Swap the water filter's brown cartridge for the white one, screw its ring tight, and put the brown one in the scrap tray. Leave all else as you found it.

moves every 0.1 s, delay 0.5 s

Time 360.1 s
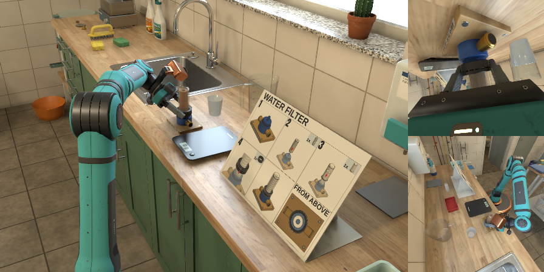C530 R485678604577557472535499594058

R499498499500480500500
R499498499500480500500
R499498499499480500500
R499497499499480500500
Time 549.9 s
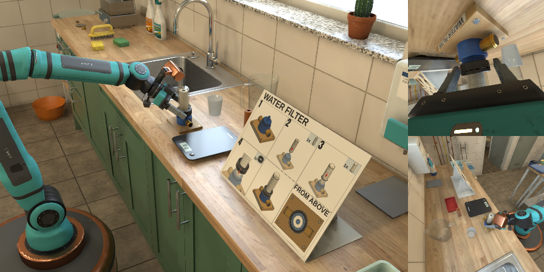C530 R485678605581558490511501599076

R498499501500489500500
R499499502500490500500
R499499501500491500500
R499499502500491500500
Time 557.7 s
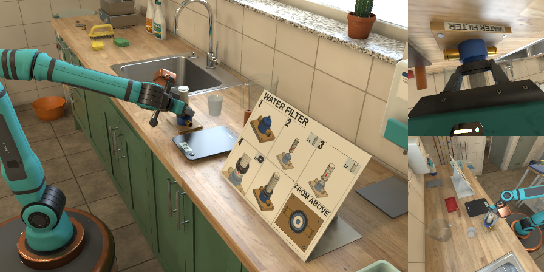C530 R484678608550557565421500561058

R501499500500513500500
R500499499500511500500
R500499499500510500500
R500499499500509500500
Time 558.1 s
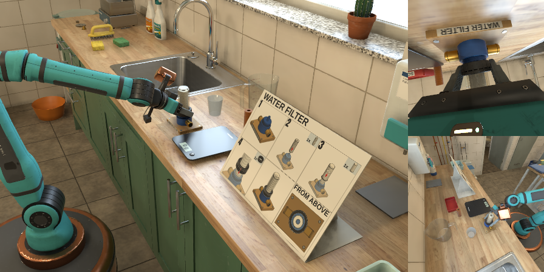C530 R484678607565557550439500579058

R500499500500508500500
R500499500500508500500
R500499500500507500500
R500499500500507500500
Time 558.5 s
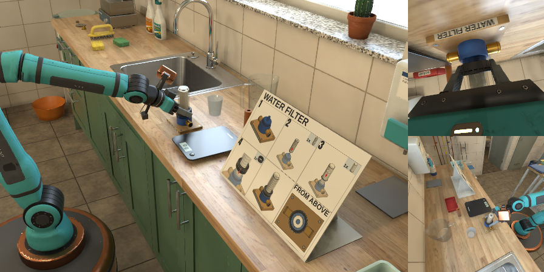C530 R485678607573557538454500589058

R500499500500507500500
R500499500500508500500
R499498500500508500500
R499498499500508500500
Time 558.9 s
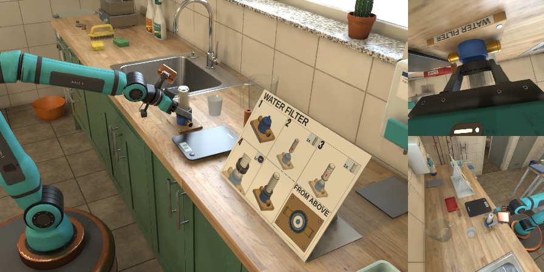C530 R485678606577557529464500593058

R499498499500509500500
R500498499500510500500
R500499499500511500500
R499499499500513500500
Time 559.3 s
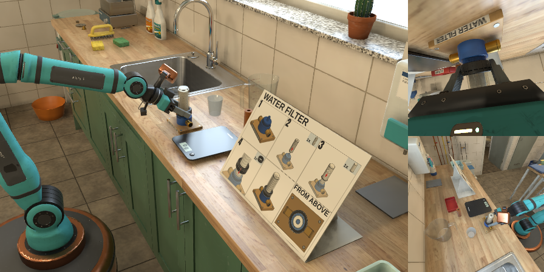C530 R485678606579557523472500596058

R499499499500515500500
R499499498500517500500
R499499498500519500500
R499499498500520500500
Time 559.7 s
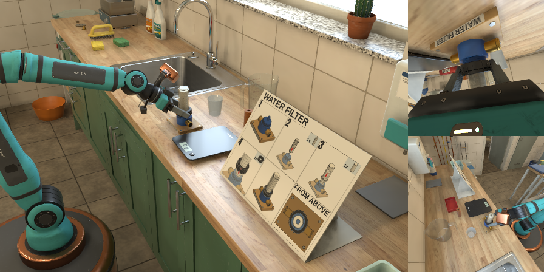C530 R485678606581557513485500599058

R499499498500520500500
R498498498500520500500
R498498498500520500500
R498499498500521500500
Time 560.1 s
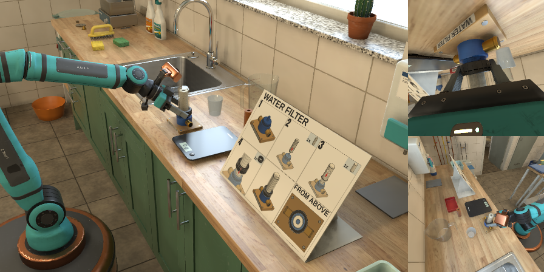C530 R485678605582557498503500600058

R498499499500521499500
R498499498500521499500
R498499498500520499500
R498499498500520500500
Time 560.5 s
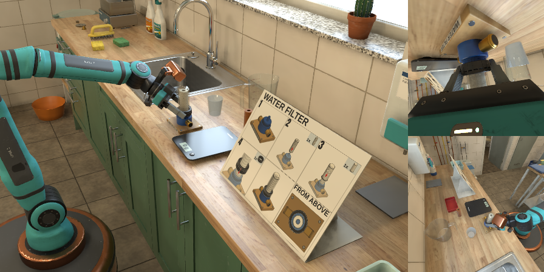C530 R485678604580557480524500597058

R498499498500521500500
R498499498500521499500
R498499498500521499500
R498499499500520499500
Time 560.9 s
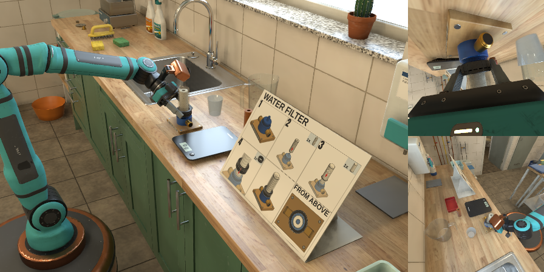C530 R485678603570557458551500586058

R498499499500520499500
R498499499500519499500
R498499499500516499500
R499499499500512499500
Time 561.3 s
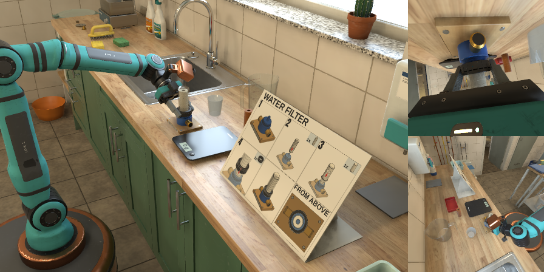C530 R484678603557557441571500570058

R499499500500508499500
R499499500500505499500
hold
hold
